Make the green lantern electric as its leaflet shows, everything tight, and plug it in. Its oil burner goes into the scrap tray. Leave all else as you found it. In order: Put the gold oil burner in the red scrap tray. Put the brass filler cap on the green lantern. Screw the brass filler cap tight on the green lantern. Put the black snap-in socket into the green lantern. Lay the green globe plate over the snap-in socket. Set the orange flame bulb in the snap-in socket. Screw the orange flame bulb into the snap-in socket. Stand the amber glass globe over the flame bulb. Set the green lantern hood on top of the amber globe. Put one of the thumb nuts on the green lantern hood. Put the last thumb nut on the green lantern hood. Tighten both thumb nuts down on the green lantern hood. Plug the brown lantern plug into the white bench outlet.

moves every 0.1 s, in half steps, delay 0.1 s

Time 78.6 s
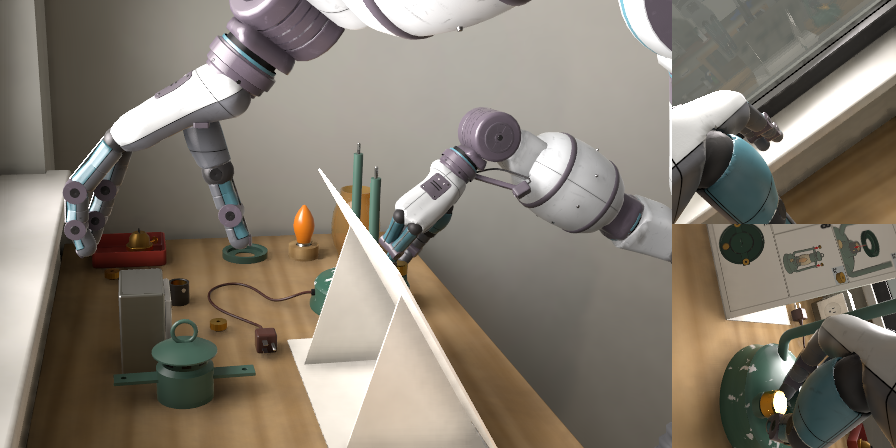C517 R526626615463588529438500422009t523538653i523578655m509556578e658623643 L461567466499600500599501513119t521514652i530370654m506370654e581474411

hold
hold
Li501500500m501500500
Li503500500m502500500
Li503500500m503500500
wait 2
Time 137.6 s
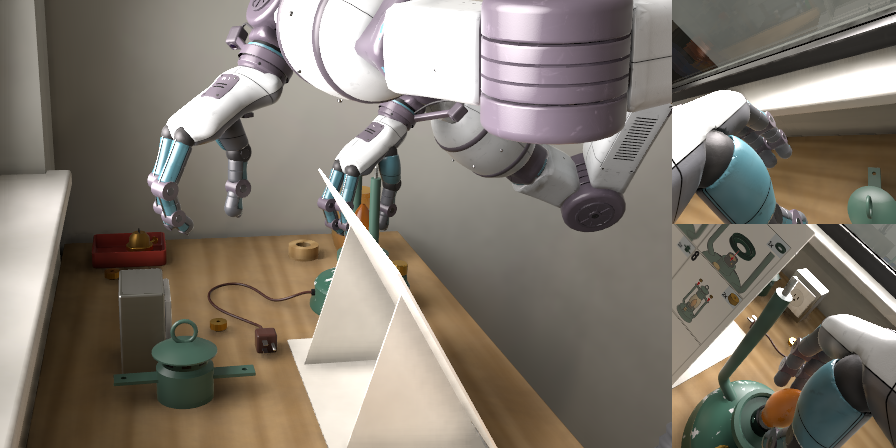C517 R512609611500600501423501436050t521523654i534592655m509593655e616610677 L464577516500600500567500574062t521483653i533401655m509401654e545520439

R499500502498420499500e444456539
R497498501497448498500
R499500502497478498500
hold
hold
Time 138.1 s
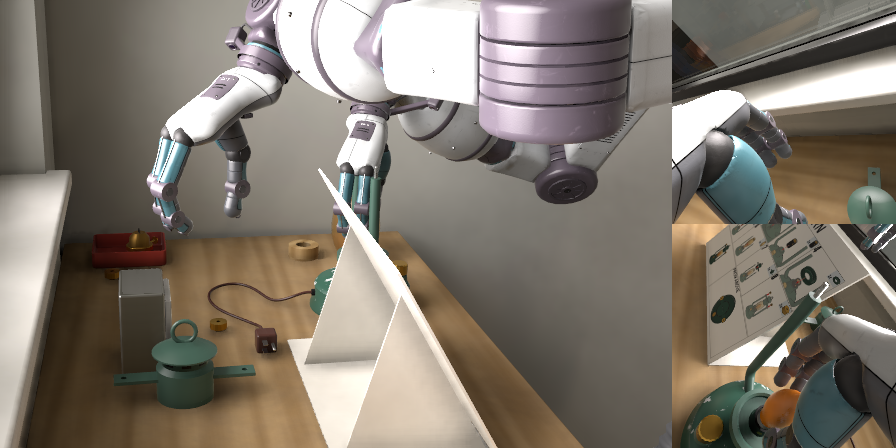C517 R511609611500600500466500406049t521523653i534592655m509593655e606601686 L463577516500600500567500574062t521483653i533401655m509401654e545520439

hold
hold
Rt500501500i500497500m500498500
Rt500505500i500494500m500494500
Rt500508500i500491500m500491500
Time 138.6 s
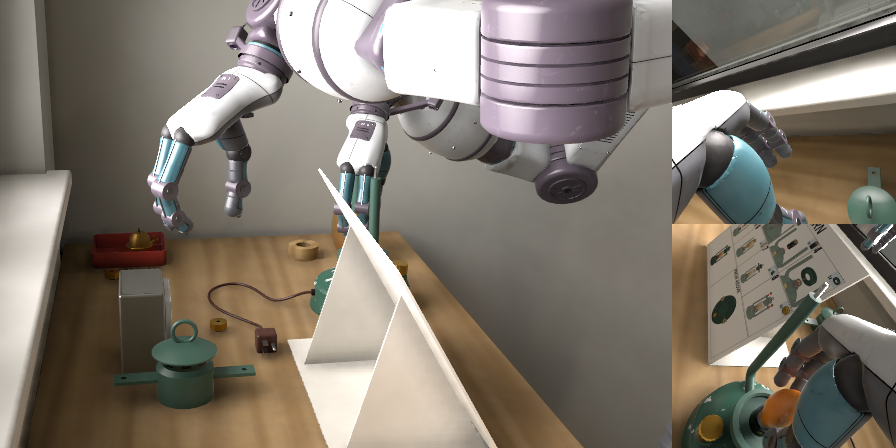C517 R512609611500600500466500406048t521523653i534591655m509592655e606601686 L464577516500600500567500574062t521483653i533401655m509401654e545520439

Rt500511500m500490500
Rt500510500i500494500m500495500
Rt500499500i500498500m500499500
Rt501508497i499494498m500495497
Rt502519495i498489497m500490496
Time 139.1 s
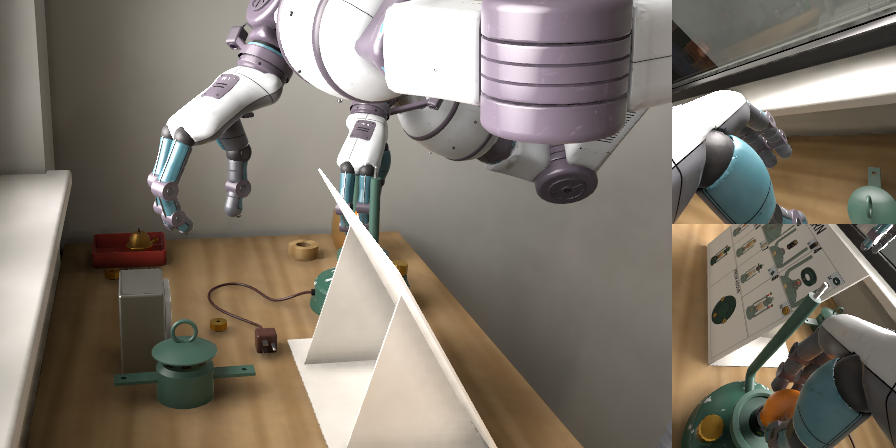C517 R512609611500600500466500406033t521530654i534583655m509584655e606601686 L464577516500600500567500574062t521483653i533401655m509401654e545520439

R500500500500506500500t502523494i498488497m499489496
R500498500500532500500t502518495i499491497m499492497
R501500498500564500500t502519495i499490497m500491497e547530474
R501500498500582500500e555544458
R501500498502586501500t502521495i498488497m500490497e550550444
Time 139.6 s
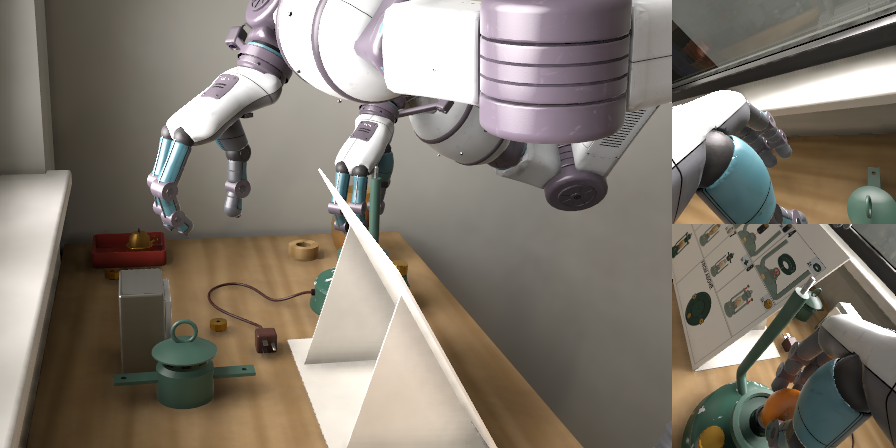C517 R511609611501600500440500420030t521532653i534582654m509582654e610604684 L464577516500600500567500574062t521483653i533401655m509401654e545520439

R501500498502586501500t502524493i498487496m499488496e541552433
R501500498502586501500t503527492i497486496m499487495e531552422
R501502498502584501500e519550416
R501502498502584501500
R501502498502584501500
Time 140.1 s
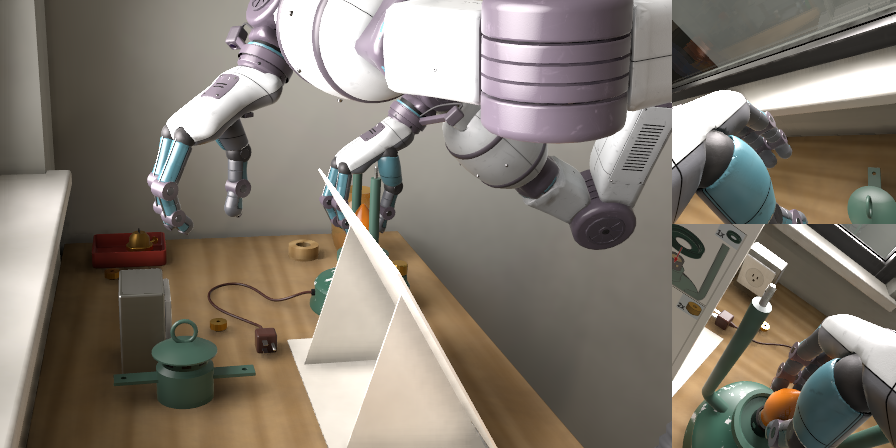C517 R512609611501600499402501481029t521532653i534582654m509582654e619616666 L464577516500600500567500574062t521483653i533401655m509401654e545520439

R501502498502584501500
R499502497503584499500
R499502497503582499500
R499502497503554499500
R499502497503522499500
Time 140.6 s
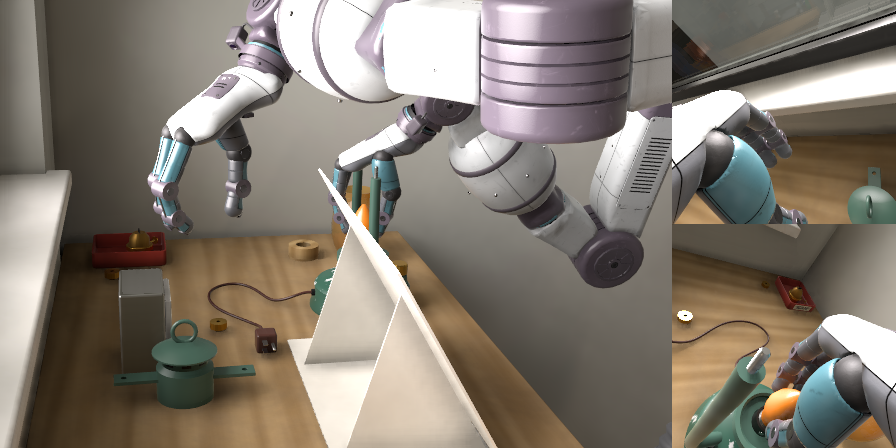C517 R512609611499600498414500551029t521532653i533582654m508582654e615626642 L464577516500600500567500574062t521483653i533401655m509401654e545520439

hold
hold
hold
Rt501514497i499493498m500494498
R500500500500496500500t499500500i500499500m500499500
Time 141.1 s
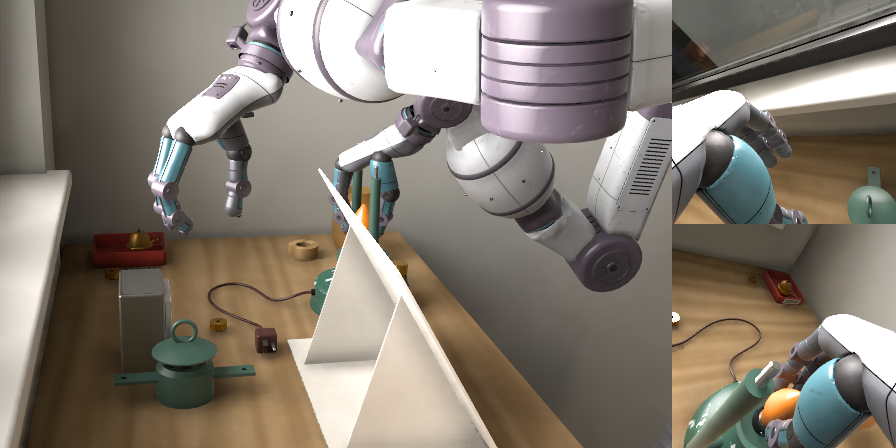C517 R512609611500600500416500554029t521532653i533582654m508581654e614626639 L464577516500600500567500574062t521483653i533401655m509401654e545520439

R500500500500466500500t500499500i500501500m500501500
R500502500500434500500
R499500502500416500500t500500499i500501500m500501500
R501500503498414499500i500501500m500501500
R499498502497416501500t500496500i500505500m500505500
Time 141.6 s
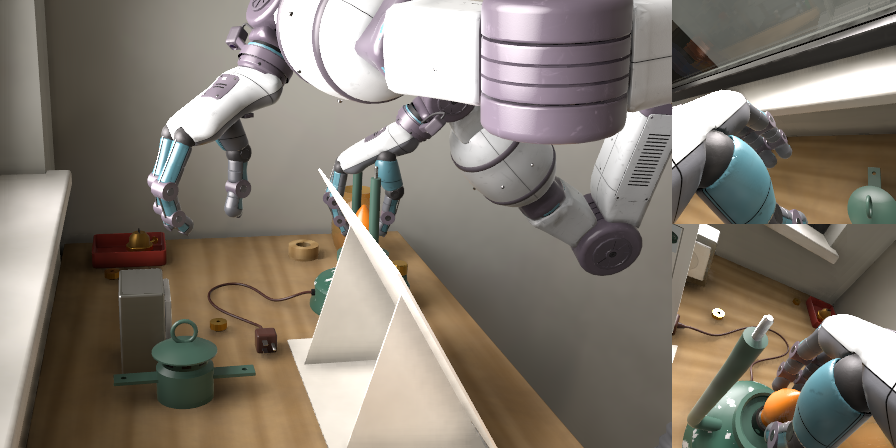C517 R512609611500600501401500512033t521530653i534584655m508583654e617623651 L464577516500600500567500574062t521483653i533401655m509401654e545520439

R500500500497416501500t500492500i500510499m500509500
R500498500497416501500t500494501i500509500
R500498500496416499500i500504500m501504500
R499498502496414499500
R499500502496414499500t500501500e462448566
